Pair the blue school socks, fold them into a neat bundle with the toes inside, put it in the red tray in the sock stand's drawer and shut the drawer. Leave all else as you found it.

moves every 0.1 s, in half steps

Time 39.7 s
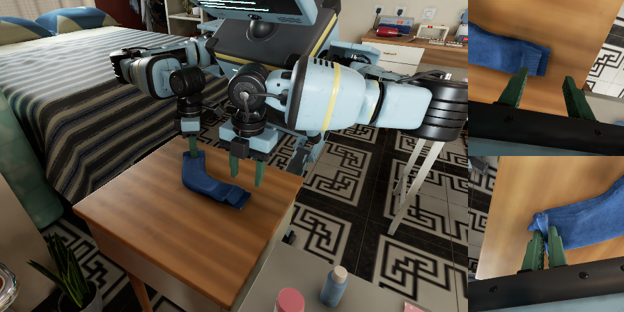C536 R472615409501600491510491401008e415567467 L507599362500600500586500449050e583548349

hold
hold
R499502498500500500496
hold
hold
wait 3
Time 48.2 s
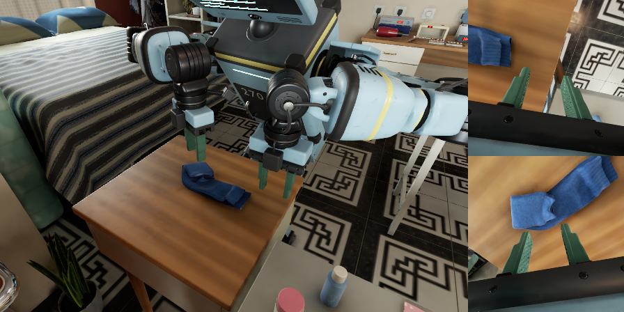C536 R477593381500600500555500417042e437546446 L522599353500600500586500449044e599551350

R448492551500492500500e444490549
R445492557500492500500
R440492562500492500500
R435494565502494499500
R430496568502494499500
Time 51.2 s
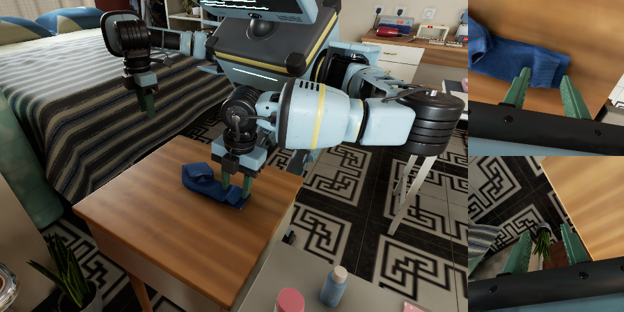C536 R436591429500600500564500423042e404549498 L501610364495600503586506449043e580554348

L498506501
L496514500
L496516500
L497514499
L497512499
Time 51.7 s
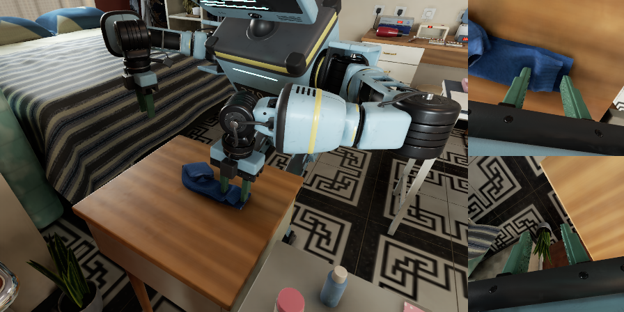C536 R436591429500600500564500423042e404549498 L501613364495600503586506449043e579555347

L500512500
L500510500
L500508500
L500506500
L500506500
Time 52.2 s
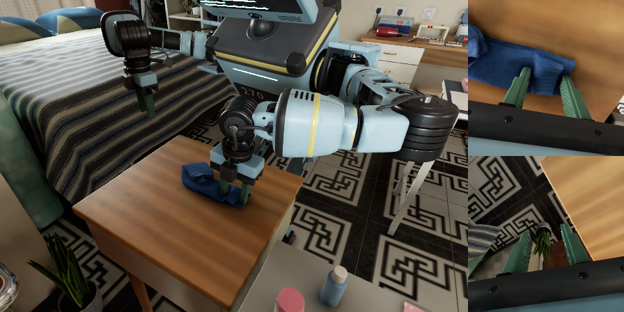C536 R436591429500600500564500423042e404549498 L501615364495600503586506449043e579556347

hold
L500506500500500500497
L498506501
L496504502503500501496
L495504503
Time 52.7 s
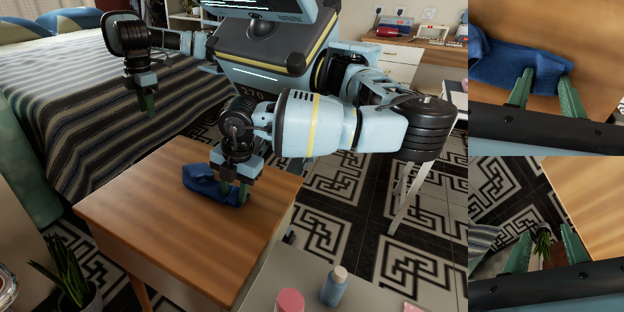C536 R436591429500600500564500423042e404549498 L500615364495600503586506449037e579557347

L495504503501500502495
hold
L496504502501500502496
L495504503e494494501
L495504503500500500496
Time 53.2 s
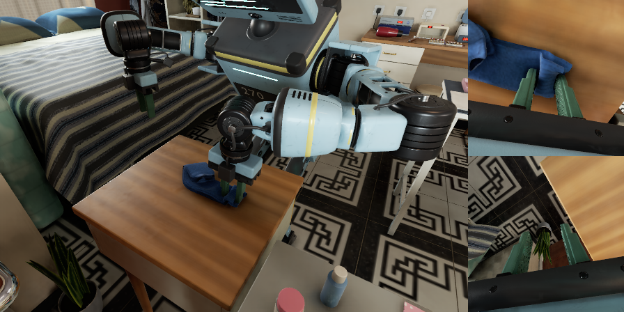C536 R436591429500600500564500423042e404549498 L499615365494600503586506449024e578556347

L496504505
L496504505501500502496
L496504505
L495504503503500501496
L495504503
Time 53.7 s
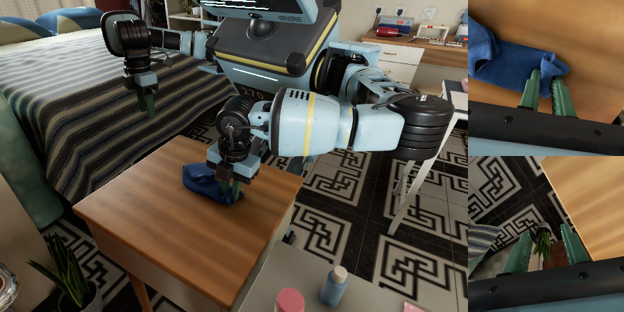C536 R436591429500600500564500423042e404549498 L498615366494600504586507449017e577556348

L496504505501500502496
L496504505502500504500
L497502504502500504496
L496502502
L495504503502500504500
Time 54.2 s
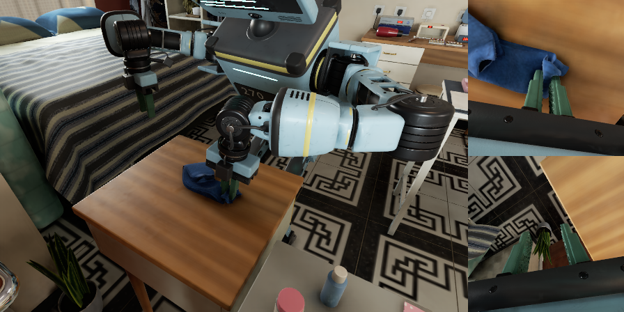C536 R436591429500600500564500423042e404549498 L497615366492600505586510449010e577556347

hold
hold
hold
L499502503502502499495
L499502503502502499495
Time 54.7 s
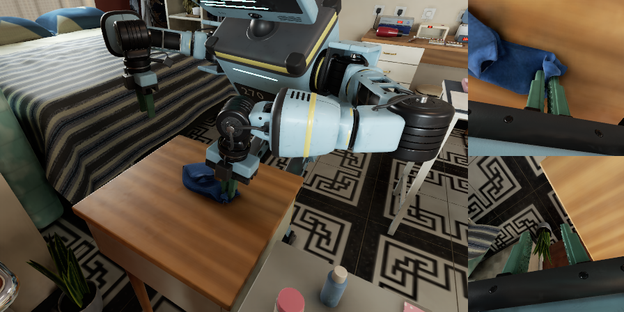C536 R436591429500600500564500423042e404549498 L497615366491599505585511449006e577557347

L500504500500500500500
L500502500
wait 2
L500494500498502496500
L498486501496502493500
L496482502495502491500
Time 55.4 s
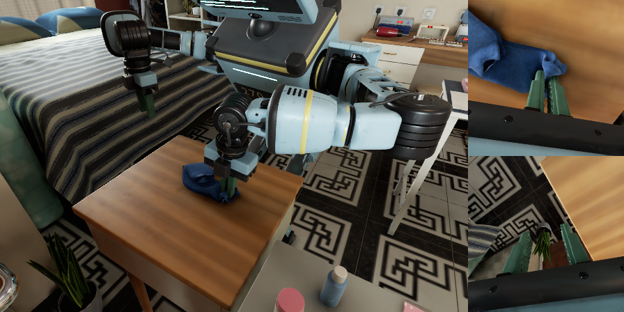C536 R436591429500600500564500423042e404549498 L497613366494600504585507448006e576555348

L496482502495502491500
L495484503493504492500
L495484503494504494500
L494484506496502493500
L494484506495502491500
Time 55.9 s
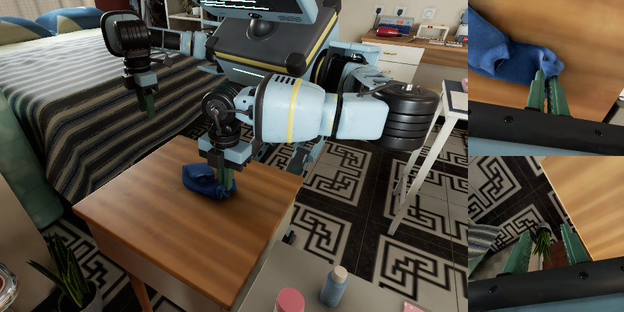C536 R436591429500600500564500423042e404549498 L495609368501600499584498446006e570552349

L492484507492506490500
L490484508492510489500
L488484511492512489500
L486484512492510489500
L486486512492510489500
